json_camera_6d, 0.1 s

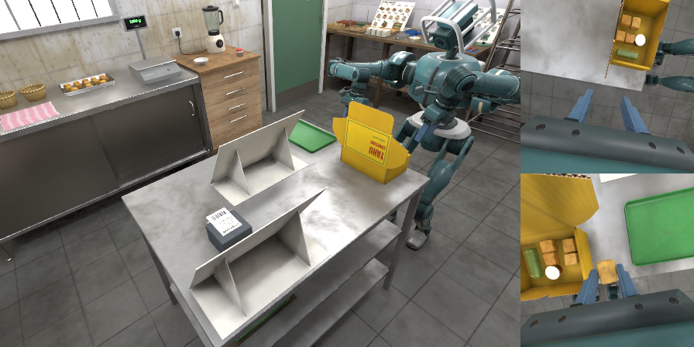R 413 -243 1391, -13 87 47, -64 -43 63, 33. L 556 -130 1011, -10 68 73, 81 -37 45, 50. Base. Camera 1634, -6 -80 -60
{"right": {"position": [0.413, -0.243, 1.391], "rotation": [-0.756, 0.216, -0.618, -0.641, -0.434, 0.633], "gripper": 0.033}, "left": {"position": [0.556, -0.130, 1.011], "rotation": [-0.573, -0.640, 0.513, 0.814, -0.366, 0.452], "gripper": 0.050}, "base": [0.000, 0.000, 0.000]}

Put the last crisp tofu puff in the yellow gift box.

{"right": {"position": [0.454, -0.216, 1.353], "rotation": [-0.783, 0.197, -0.590, -0.607, -0.452, 0.654], "gripper": 0.033}, "left": {"position": [0.556, -0.130, 1.011], "rotation": [-0.572, -0.640, 0.513, 0.814, -0.366, 0.451], "gripper": 0.050}, "base": [0.000, 0.000, 0.000]}
